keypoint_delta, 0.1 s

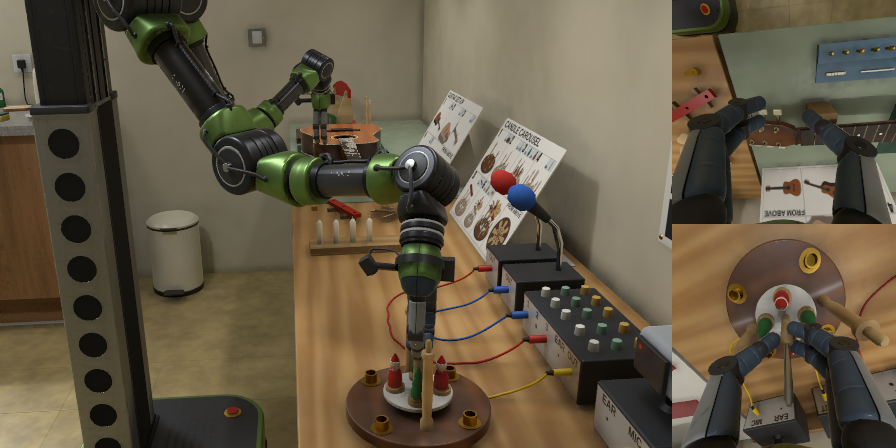R 107 464 858, 0 100 0, 21 0 98, 7, tips 0 -12 146, 12 12 147, -12 12 147. L -51 403 2078, 0 100 0, 11 0 99, 40, tips 0 29 146, 12 -28 147, -12 -28 147. Base. Camera 576, -1 31 95, 100 2 0

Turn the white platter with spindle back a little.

R500500500501500504499500496t500502499i500498499m500499499 L500500500500500505499500496t500501500i500500501m500500501 B500500500
